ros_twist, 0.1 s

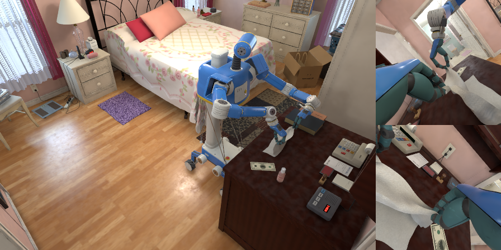R 571 -181 966, 0 0 -100, 100 -1 0, 0, tips 15 41 122, 20 55 124, 5 55 124. L 584 12 979, -1 -50 -87, -12 86 -50, 0, tips 15 -43 123, 22 -53 125, 4 -50 123. Base. Camera 1011 -1387 2121, -55 51 -66, 69 72 -2

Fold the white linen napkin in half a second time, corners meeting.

right_twist: {linear: {x: 0.124, y: 0.001, z: -0.146}, angular: {x: 0.00, y: 0.00, z: 0.00}}
right_gripper: {position: 0.000}
right_thumb: {thumb_x: 0.000, thumb_y: 0.000, thumb_z: 0.000}
right_index: {index_x: 0.000, index_y: 0.000, index_z: 0.000}
right_middle: {middle_x: 0.000, middle_y: 0.000, middle_z: 0.000}
left_twist: {linear: {x: 0.133, y: 0.007, z: -0.159}, angular: {x: 0.04, y: 0.19, z: 0.25}}
left_gripper: {position: 0.000}
left_thumb: {thumb_x: 0.000, thumb_y: 0.000, thumb_z: 0.000}
left_index: {index_x: 0.000, index_y: 0.000, index_z: 0.000}
left_middle: {middle_x: 0.000, middle_y: 0.000, middle_z: 0.000}
cmd_vel: {linear: {x: 0.000, y: 0.000}, angular: {z: 0.00}}
